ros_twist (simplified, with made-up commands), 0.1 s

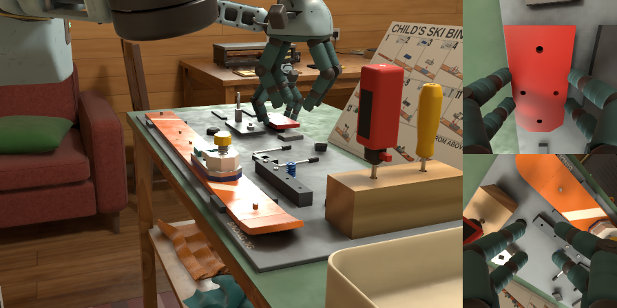R 414 -330 1004, 0 -1 -100, -68 73 0, 29, tips 18 -22 131, 19 22 131, -19 22 131, -19 -22 131. L 600 134 857, 0 1 -100, -100 1 0, 54, tips 19 35 130, 19 -35 131, -19 -35 131, -19 35 131. Base. Camera 89 -955 1140, 32 90 -30, 94 -34 0

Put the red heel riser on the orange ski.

right_twist: {linear: {x: 0.017, y: 0.161, z: -0.145}, angular: {x: -0.01, y: 0.00, z: -1.01}}
right_gripper: {position: 0.029}
right_thumb: {thumb_x: 0.000, thumb_y: 0.000, thumb_z: 0.000}
right_index: {index_x: 0.000, index_y: 0.000, index_z: 0.000}
right_middle: {middle_x: 0.000, middle_y: 0.000, middle_z: 0.000}
right_ring: {ring_x: 0.000, ring_y: 0.000, ring_z: 0.000}
left_twist: {linear: {x: -0.036, y: -0.010, z: 0.216}, angular: {x: 0.00, y: 0.00, z: 0.00}}
left_gripper: {position: 0.038}
left_thumb: {thumb_x: 0.000, thumb_y: 0.000, thumb_z: 0.000}
left_index: {index_x: 0.000, index_y: 0.000, index_z: 0.000}
left_middle: {middle_x: 0.000, middle_y: 0.000, middle_z: 0.000}
left_ring: {ring_x: 0.000, ring_y: 0.000, ring_z: 0.000}
cmd_vel: {linear: {x: 0.000, y: 0.000}, angular: {z: 0.00}}
